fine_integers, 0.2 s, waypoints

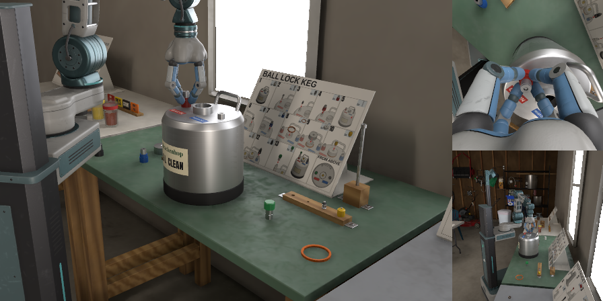R 207 -331 242, 0 0 -100, -56 -83 0, 17, tips 0 -20 156, 16 0 156, 0 17 157, -21 0 156. Base. Camera -1042 -642 554, 93 15 -34, 16 -99 1
20727,-33120,24205,30059,-9133,35,1733,0,-1962,15645,1620,0,15622,0,1672,15666,-2055,0,15626,0,0,0

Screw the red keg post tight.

20738,-33013,24101,27433,-15301,33,258,0,-462,14845,-480,-100,14422,0,-628,14365,145,0,14426,1,0,0
